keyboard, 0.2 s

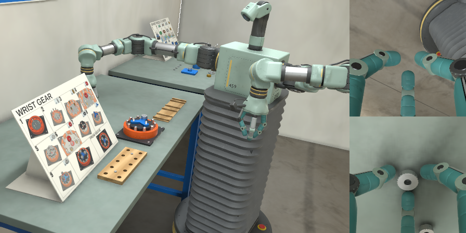R -360 660 1614, 0 100 -1, -92 0 40, 36, tips 0 -26 147, 23 13 146, -23 14 147. L 331 535 1160, 0 100 0, -76 0 66, 21, tips 0 18 146, 16 -9 147, -16 -9 147. Base. Camera 676, 4 39 92, 99 -11 0

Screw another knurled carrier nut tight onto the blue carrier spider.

R> x9 thumb 0 1 0 L> x1
